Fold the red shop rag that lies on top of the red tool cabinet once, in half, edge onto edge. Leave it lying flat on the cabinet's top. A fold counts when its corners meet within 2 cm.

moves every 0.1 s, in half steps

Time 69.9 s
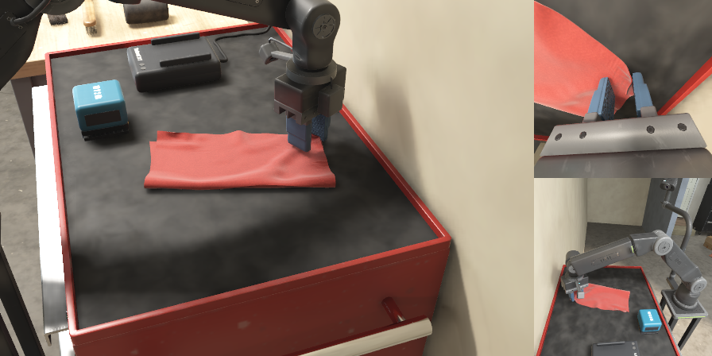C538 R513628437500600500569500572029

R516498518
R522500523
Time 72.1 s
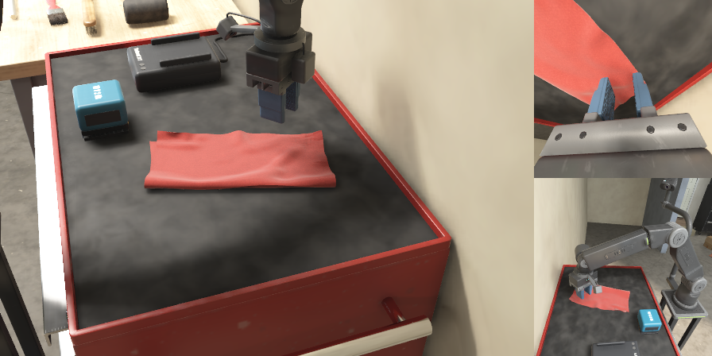C538 R500617440500600500548500588029

R403496489500470500500
R401498491499472501500
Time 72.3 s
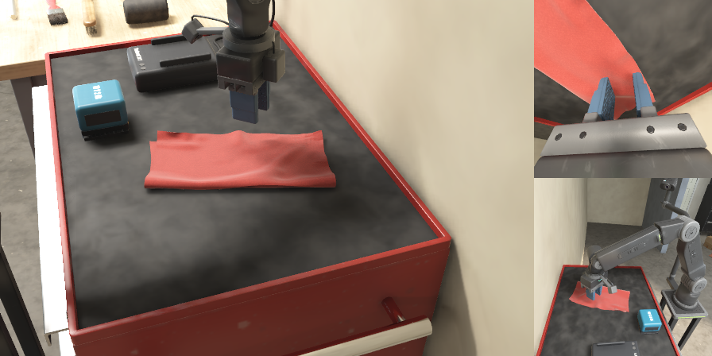C538 R490617439501600500538500593029

R403500489499472501500
R403502489500470503500
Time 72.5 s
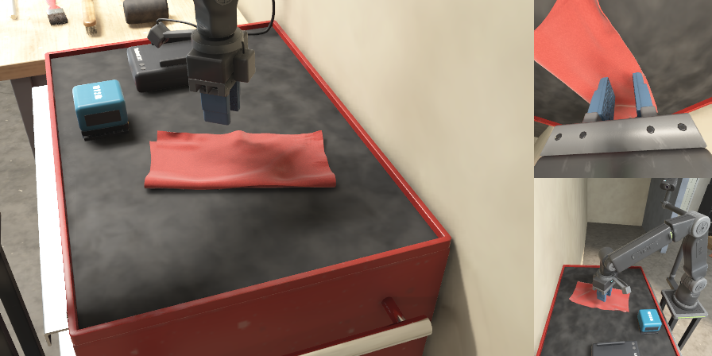C538 R479617438500600500528500596029

R406508489501468501500
R410512491500468500500
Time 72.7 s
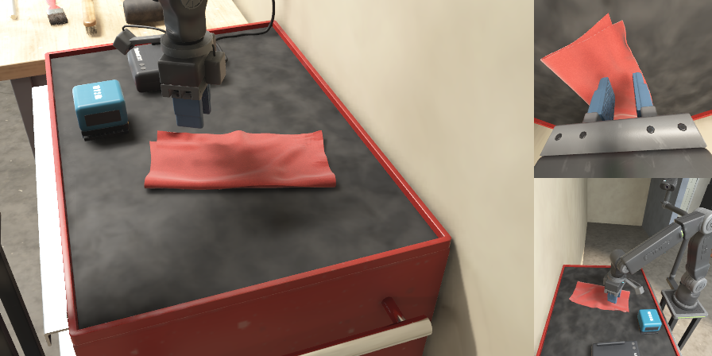C538 R469618437500600500516500599029

R424518491499466501500
R442520494499468501500
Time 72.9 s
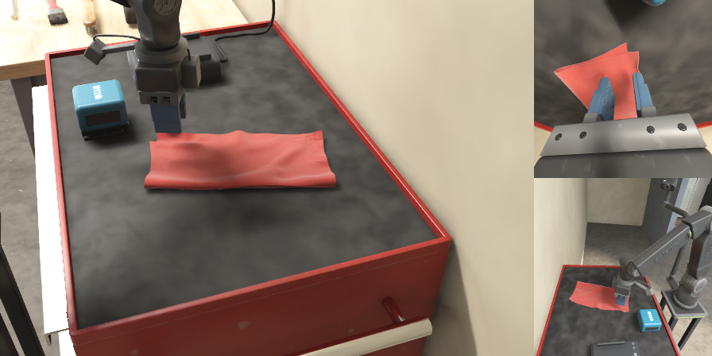C538 R461620436500600500503500600029

R468514497500480500500
R489504500
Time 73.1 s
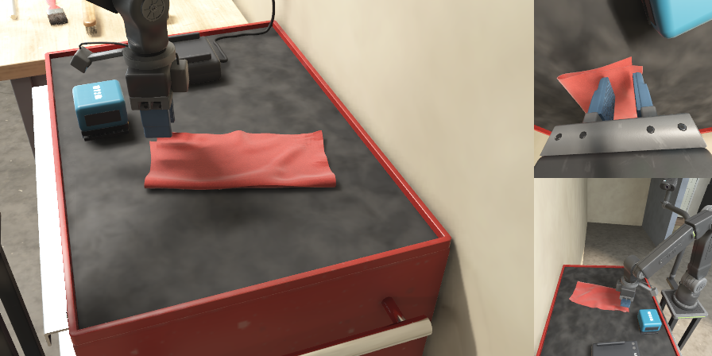C538 R459621436501600500497500600029

hold
hold
hold
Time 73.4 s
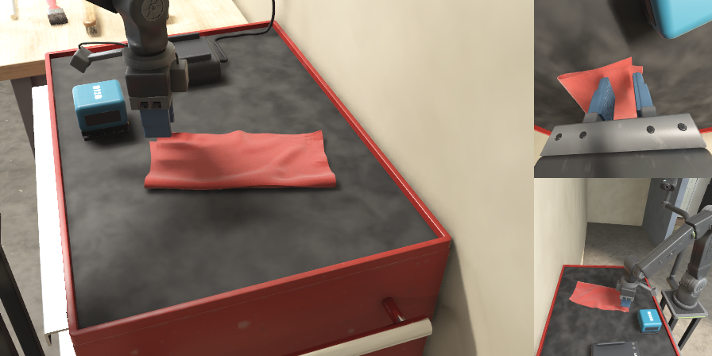C538 R459621436500600500498500600029

R500504508500500500472
R498510515
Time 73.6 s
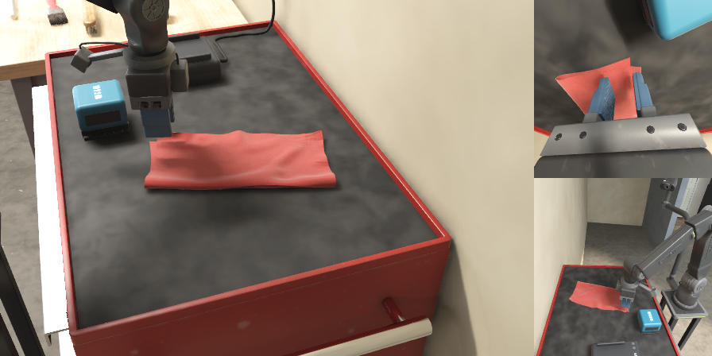C538 R459622437500600500498500600029

R496514520
R495516521
